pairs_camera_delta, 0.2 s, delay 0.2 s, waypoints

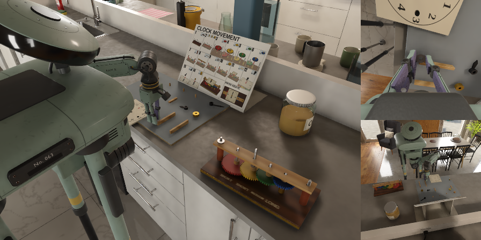R -105 -11 1148, 5 80 60, 57 -52 64, 21. Base. Camera 719, -5 -80 -60

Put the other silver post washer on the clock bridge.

position x=+51 y=-17 z=-77 rotation rx=+0.3 ry=+11.0 rz=+8.1 grip=-9 | base forward=+0 left=+0 turn_left=+0.0
